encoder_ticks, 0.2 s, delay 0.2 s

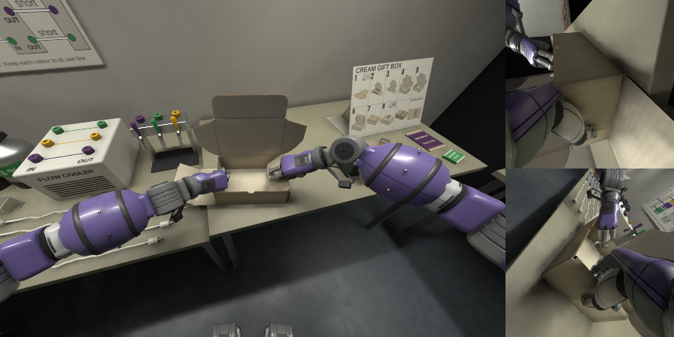R joints 71 49 -61 98 86 -49 -64, 510 -118 56, 34 7 -94, -2 100 7, 39, tips 16 41 124, 22 98 126, 4 93 126, -9 30 77. L joints 56 52 -64 108 10 -19 -24, 533 120 41, 85 5 -53, -5 100 1, 0, tips 13 -39 124, 24 -50 124, 7 -50 125, -10 -43 56. Torso joints 442. Base. Head 0 50. Camera 157 0 522, 65 0 -76, 0 -100 0
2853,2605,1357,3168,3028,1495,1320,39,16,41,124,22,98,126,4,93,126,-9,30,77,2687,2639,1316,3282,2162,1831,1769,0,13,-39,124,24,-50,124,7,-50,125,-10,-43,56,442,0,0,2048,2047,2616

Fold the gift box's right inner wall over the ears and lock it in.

2855,2603,1357,3164,3028,1494,1318,13,16,45,122,22,89,127,4,69,123,-9,31,78,2670,2630,1323,3266,2142,1840,1769,0,21,-78,101,19,-35,115,4,-31,113,-10,-42,57,441,0,0,2048,2049,2615
